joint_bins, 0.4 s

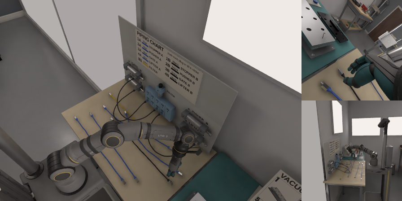R joints 18 57 -22 52 -5 94 135, 452 -297 92, 10 -2 -99, -97 -20 -10, 20, tips 13 23 104, 18 55 105, 3 56 105. Torso joints 569. Base. Camera 106 -515 1058, 43 49 -75, 76 -65 1

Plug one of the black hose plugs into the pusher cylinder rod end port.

134 136 126 133 138 127 147 63 128 128 128 128 128 128 128 128 128 128 128 128 128
